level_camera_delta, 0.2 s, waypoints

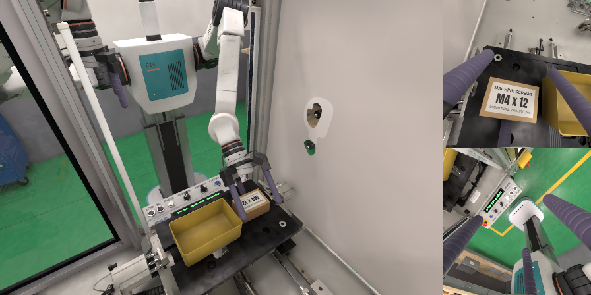R -322 221 555, 0 100 0, -86 0 -51, 116. L 76 475 383, 34 67 -66, -66 -34 -68, 106. Camera 665, -2 58 82, 100 4 0

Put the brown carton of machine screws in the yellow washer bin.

R501500500500500500500 L500480499500500499484
